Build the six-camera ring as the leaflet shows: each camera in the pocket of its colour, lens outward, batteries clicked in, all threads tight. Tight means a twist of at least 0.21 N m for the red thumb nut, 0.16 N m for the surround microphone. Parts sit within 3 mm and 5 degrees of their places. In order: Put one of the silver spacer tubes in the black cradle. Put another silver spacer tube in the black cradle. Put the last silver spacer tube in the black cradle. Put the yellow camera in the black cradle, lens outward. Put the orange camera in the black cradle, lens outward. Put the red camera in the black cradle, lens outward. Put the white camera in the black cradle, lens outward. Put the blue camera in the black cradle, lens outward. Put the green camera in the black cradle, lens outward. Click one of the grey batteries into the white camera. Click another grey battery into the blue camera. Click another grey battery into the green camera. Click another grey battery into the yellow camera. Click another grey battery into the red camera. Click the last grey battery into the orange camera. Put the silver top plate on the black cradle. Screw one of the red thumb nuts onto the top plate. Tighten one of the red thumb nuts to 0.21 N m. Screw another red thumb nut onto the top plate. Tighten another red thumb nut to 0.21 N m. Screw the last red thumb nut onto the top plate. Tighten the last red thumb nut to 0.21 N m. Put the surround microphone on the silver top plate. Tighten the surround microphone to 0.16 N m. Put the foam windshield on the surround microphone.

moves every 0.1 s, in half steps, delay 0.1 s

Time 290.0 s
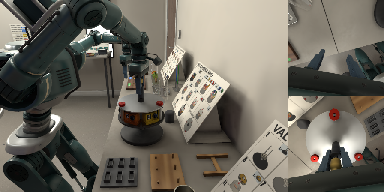C522 R495572447499600500460500408025e464489385 L477577527500600500451500413062e419526575

hold
hold
R504500498500500500515
R504500496500500500509
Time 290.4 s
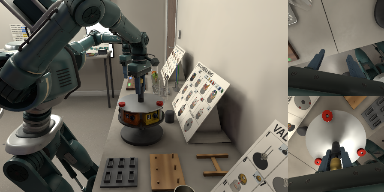C522 R495572447499600500450500414025e464488385 L477577527500600500451500413062e419526575

hold
hold
R500500502500492500500
R500500502500452500500
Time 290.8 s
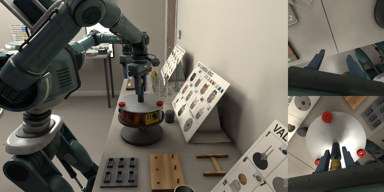C522 R496572447499600500449500414034e464489385 L477577527500600500451500413062e419526575

R500500502500410500500
R502500500500388500500
R502500500500386498500e518528482
R500500500500384498500
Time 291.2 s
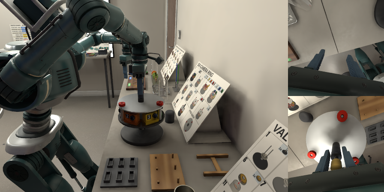C522 R496572447499600500500500400034e467493382 L477577527500600500451500413062e419526575

R498500500500382500500
R500500500500386500500
R502500500500386500500e516526488
R500500500500384500500
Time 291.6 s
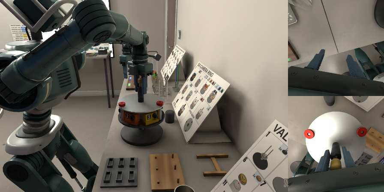C522 R496572447500600500574500433034e471500378 L477577527500600500451500413062e419526575

R500500500500382500500
R500502500500382500500
R502502500500384500500e510524494
R500502500500386500500
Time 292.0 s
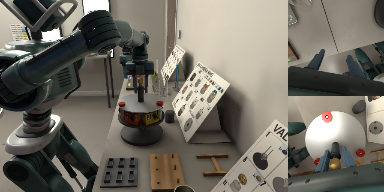C522 R496572447500600500599500510034e474506376 L477577527500600500451500413062e419526575

R498500500500384500500
R498500500500382500500
R500500500500382500500e508520498
R500500502498384500500
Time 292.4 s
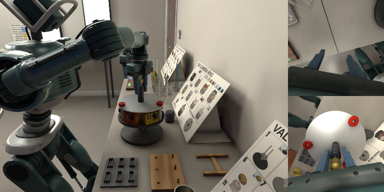C522 R496572447500600500560499580034e476511375 L477577527500600500451500413062e419526575

R500500500498384500500
R500500500500384500500
R502500498500384500500
R500500500500384500500e504514498
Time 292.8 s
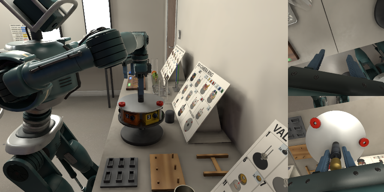C522 R496572447500600500480500598034e478515374 L477577527500600500451500413062e419526575

R500500500500390500500
R500500500500430500500
hold
R500500500500496500500
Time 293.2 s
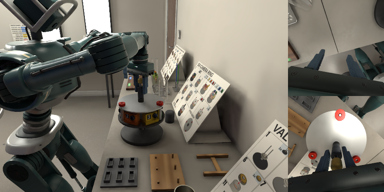C522 R496572447500600500421500561034e479518374 L477577527500600500451500413062e419526575

R498500500500500500481
hold
R500500500
hold
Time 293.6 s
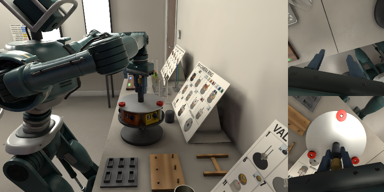C522 R495572447500600500420500560026e479518374 L477577527500600500451500413062e419526575

R502500500500508500500
R502500498500544500500
R502500498500586500500
R502500498500610500500e494480502
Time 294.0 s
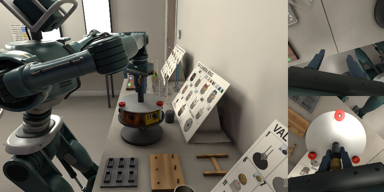C522 R495572447500600501427500569025e479518374 L477577527500600500451500413062e419526575

R502500500500614500500
R502500500500614500500
R502500500500614500500
R502500500500612500500e492474506
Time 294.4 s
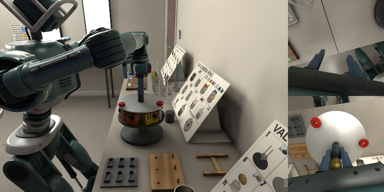C522 R495572447500600500498500600025e478514374 L477577527500600500451500413062e419526575

R502500500500612500500
R502500500500614500500
R502500500500614500500
R502500500500612500500e490474508
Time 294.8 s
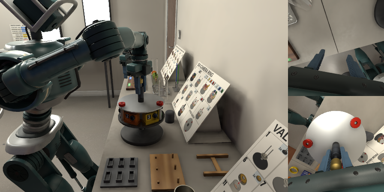C522 R495572447500600500571500571025e476510375 L477577527500600500451500413062e419526575

R502500500500612500500
R502500500500614500500
R502500502500612500500e486472510
R502500502500612500500
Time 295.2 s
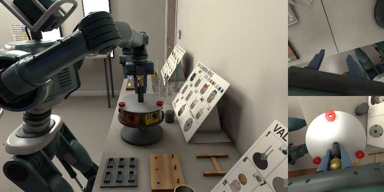C522 R495572447500600500600500498025e474505376 L477577527500600500451500413062e419526575

R504500502500614500500
R504500502500614500500
R504500502500612500500e482468516
R504500500500612500500
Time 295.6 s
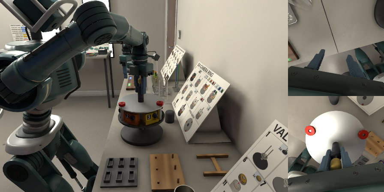C522 R495572447500600500568500427025e471499379 L477577527500600500451500413062e419526575

R504500500500612500500
R504500500500612500500
R504500500500614500500
R504500500500614500500e476466528
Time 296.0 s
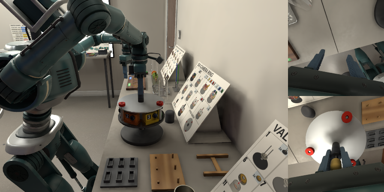C522 R495572447499600500495500400025e467493382 L477577527500600500451500413062e419526575

R504500500500606500500
R504500500500568498500
R502500500500528500500
hold
